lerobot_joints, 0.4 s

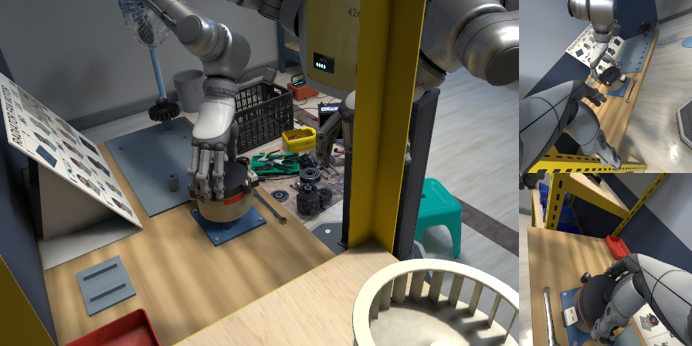R joints 108 42 -95 113 -112 55 -104, 524 36 104, 0 -2 -100, 87 49 -1, 100, tips 9 -8 133, 27 107 136, 6 110 136, -13 108 132. L joints 117 107 -117 130 -65 43 162, 411 268 187, -1 0 -100, -61 79 0, 104, tips 9 10 133, 26 -112 134, 7 -112 135, -11 -43 71. Torso joints 660. Base. Camera 901 583 553, -53 -63 -56, -72 69 -8
{"right_j1.pos": 107.7, "right_j2.pos": 42.0, "right_j3.pos": -95.4, "right_j4.pos": 112.8, "right_j5.pos": -112.2, "right_j6.pos": 54.5, "right_j7.pos": -103.8, "right_grip.pos": 96, "right_thumb_x.pos": 9.1, "right_thumb_y.pos": -7.7, "right_thumb_z.pos": 133.4, "right_index_x.pos": 26.7, "right_index_y.pos": 106.6, "right_index_z.pos": 135.8, "right_middle_x.pos": 5.6, "right_middle_y.pos": 110.2, "right_middle_z.pos": 135.5, "right_ring_x.pos": -13.0, "right_ring_y.pos": 107.8, "right_ring_z.pos": 131.5, "left_j1.pos": 116.9, "left_j2.pos": 106.9, "left_j3.pos": -116.6, "left_j4.pos": 130.4, "left_j5.pos": -65.4, "left_j6.pos": 43.5, "left_j7.pos": 161.7, "left_grip.pos": 100, "left_thumb_x.pos": 8.8, "left_thumb_y.pos": 10.1, "left_thumb_z.pos": 132.8, "left_index_x.pos": 26.1, "left_index_y.pos": -112.0, "left_index_z.pos": 134.5, "left_middle_x.pos": 6.8, "left_middle_y.pos": -112.4, "left_middle_z.pos": 135.1, "left_ring_x.pos": -10.6, "left_ring_y.pos": -43.3, "left_ring_z.pos": 71.2, "t1.pos": 660.1, "forward.pos": 0.0, "left.pos": 0.0, "turn_left.pos": 0.0}

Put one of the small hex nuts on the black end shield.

{"right_j1.pos": 107.7, "right_j2.pos": 42.1, "right_j3.pos": -95.4, "right_j4.pos": 112.7, "right_j5.pos": -112.1, "right_j6.pos": 54.3, "right_j7.pos": -104.1, "right_grip.pos": 100, "right_thumb_x.pos": 7.9, "right_thumb_y.pos": -17.0, "right_thumb_z.pos": 128.7, "right_index_x.pos": 24.8, "right_index_y.pos": 119.5, "right_index_z.pos": 131.4, "right_middle_x.pos": 6.6, "right_middle_y.pos": 119.2, "right_middle_z.pos": 131.5, "right_ring_x.pos": -12.0, "right_ring_y.pos": 119.8, "right_ring_z.pos": 127.5, "left_j1.pos": 116.9, "left_j2.pos": 107.0, "left_j3.pos": -116.6, "left_j4.pos": 130.4, "left_j5.pos": -65.4, "left_j6.pos": 43.5, "left_j7.pos": 161.7, "left_grip.pos": 99, "left_thumb_x.pos": 8.4, "left_thumb_y.pos": 10.3, "left_thumb_z.pos": 133.4, "left_index_x.pos": 26.1, "left_index_y.pos": -112.1, "left_index_z.pos": 134.5, "left_middle_x.pos": 7.2, "left_middle_y.pos": -113.2, "left_middle_z.pos": 135.5, "left_ring_x.pos": -10.6, "left_ring_y.pos": -43.3, "left_ring_z.pos": 71.3, "t1.pos": 660.1, "forward.pos": 0.0, "left.pos": 0.2, "turn_left.pos": 0.0}
